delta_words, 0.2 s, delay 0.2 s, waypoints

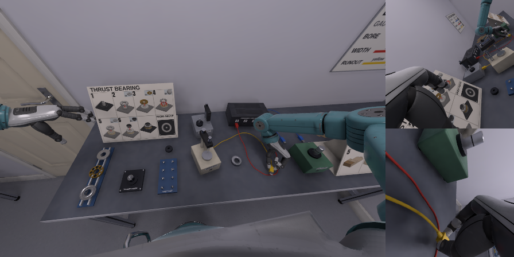R 371 568 259, -17 88 -44, 89 -5 -44, 2, tips 15 34 124, 16 59 125, 6 44 67. L -392 331 285, 28 94 21, -75 34 -57, 96, tips 15 12 123, 21 -106 124, 4 -106 125. Base. Camera 602, 0 75 66, 100 0 0

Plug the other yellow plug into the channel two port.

R up 28 away 9 ccw 13 close 2t503527488i505474488m500500497 L away 1 tipaway 0 B500499500
